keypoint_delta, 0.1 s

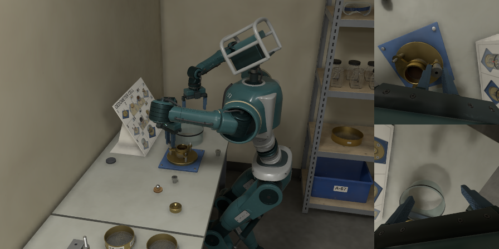R 34 849 1891, 0 100 0, 92 0 39, 110. L -88 901 1607, 0 100 1, -71 0 71, 24. Base. Camera 989, 0 45 89, 100 1 0

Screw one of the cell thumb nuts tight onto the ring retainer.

R500500500 L500501501524500488474500512 B500500500
